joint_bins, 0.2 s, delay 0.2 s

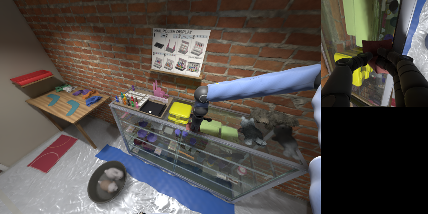R joints 102 44 -118 125 -75 -28 14, 690 -277 1126, 37 -17 -92, -84 37 -40, 10, tips 0 -17 176, 15 16 178, -15 16 178. Torso joints 946. Base. Head 0 40. Camera 141 -8 1771, 76 0 -65, 0 -100 0

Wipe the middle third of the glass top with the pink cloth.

125 110 133 116 125 133 135 31 128 128 128 128 128 128 128 128 128 128 128 128 128 128 128
